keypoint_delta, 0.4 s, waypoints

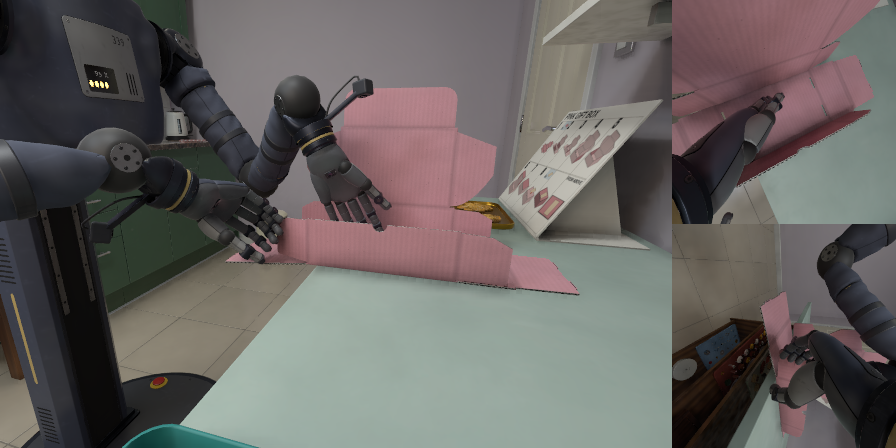R -113 180 487, 74 67 -2, 3 0 100, 46, tips 16 20 124, 21 79 125, 4 82 125, -12 85 121, -28 88 109. L 46 137 496, 30 62 -73, -35 -64 -68, 29, tips 55 -104 74, 27 -143 97, 4 -154 102, -18 -145 97, -40 -123 85. Base. Camera 1011, 0 27 96, 100 -1 0

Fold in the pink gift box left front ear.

R521499520500501484501501516t499489500i500506500m500503500r500502500l500501500 L501517501499489494497487483t502501500i501500500m500500500r489511509l500500500 B500500500
